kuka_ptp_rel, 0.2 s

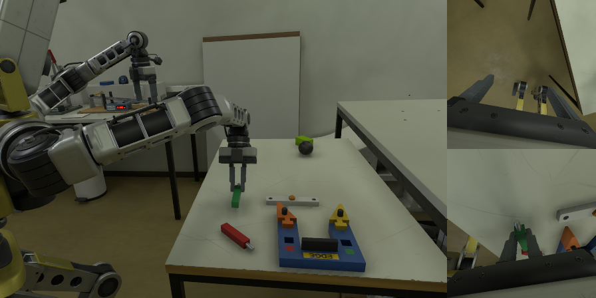R joints 104 21 -128 62 -64 96 -8, 499 -248 765, -35 -27 -90, 62 -78 0, 19. L joints 110 36 -80 77 -77 115 -134, 481 206 991, 0 0 -100, 0 -100 0, 110. Torso joints 231. Base. Camera -28 -790 1169, 62 70 -35, 73 -68 -6

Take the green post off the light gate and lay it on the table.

R: PTP_REL {A1 -2.88, A2 -2.22, A3 -0.70, A4 -2.95, A5 -0.71, A6 0.32, A7 -0.65}
R: GRIP(0.4)
